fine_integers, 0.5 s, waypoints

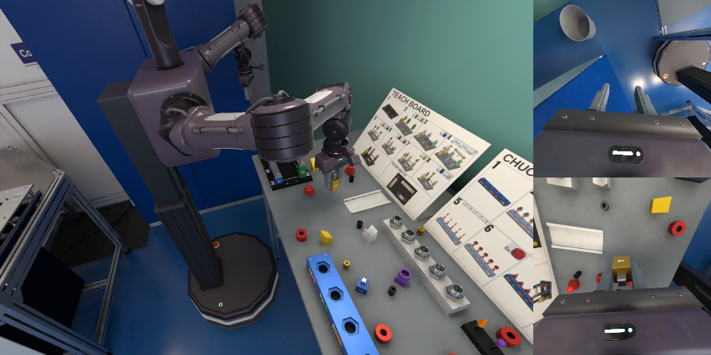R 460 -249 137, 0 -1 -100, -97 -25 0, 27. L 322 533 142, -1 0 -100, -43 -90 0, 46. Base. Camera 180 -795 707, 10 74 -66, 97 -22 -11
46038,-24874,13733,24735,-19251,147,2748,32244,53274,14221,30619,-6988,-175,4558,0,0,0

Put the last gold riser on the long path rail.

43414,-5039,15207,23365,-20936,49,0,32246,53360,14216,30609,-6986,-167,4558,-1,-11,3
